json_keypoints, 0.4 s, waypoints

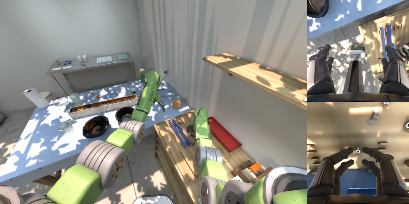R 559 -365 50, 0 -1 -100, -94 -34 0, 20, tips 18 -18 147, 18 18 146, -18 17 146, -18 -18 147. L 636 -38 293, 0 0 -100, 0 -100 0, 126, tips 18 74 147, 18 -74 147, -18 -74 147, -18 74 147. Base. Camera 119 -7 849, 73 -4 -69, -6 -100 0
{"right": {"points": [559.2, -364.4, 169.5, 578.1, -358.2, 49.5, 540.8, -371.7, 49.5], "thumb": [18.3, -17.7, 146.5], "index": [18.4, 18.0, 146.2], "middle": [-18.4, 17.3, 146.2], "ring": [-18.4, -18.0, 146.5]}, "left": {"points": [636.0, -38.3, 412.9, 635.8, -111.1, 292.8, 635.7, 35.0, 293.0], "thumb": [18.4, 74.0, 146.6], "index": [18.4, -74.1, 146.5], "middle": [-18.4, -74.1, 146.5], "ring": [-18.4, 74.1, 146.5]}, "base": [0.0, 0.0, 0.000]}

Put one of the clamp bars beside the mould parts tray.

{"right": {"points": [559.4, -364.9, 187.0, 577.9, -358.7, 67.0, 540.7, -372.2, 67.1], "thumb": [18.3, -18.7, 146.5], "index": [18.4, 18.1, 146.2], "middle": [-18.4, 17.6, 146.2], "ring": [-18.4, -18.6, 146.5]}, "left": {"points": [635.8, -38.2, 412.9, 635.7, -111.1, 292.9, 635.7, 35.0, 293.0]}}
